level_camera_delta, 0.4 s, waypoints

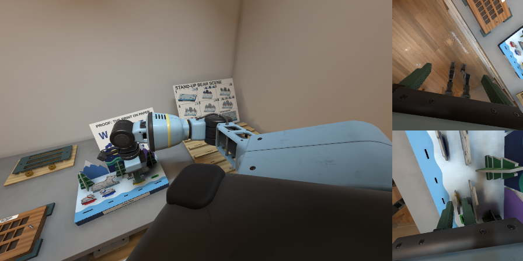R -229 480 383, -1 100 -1, -47 0 88, 19. L -428 209 -14, 0 100 0, 45 0 89, 110. Base. Head -63 34. Camera 539, 0 56 83, 100 0 0

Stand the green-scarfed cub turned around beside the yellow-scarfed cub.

R527443511500519500500 L500500500 B500500500
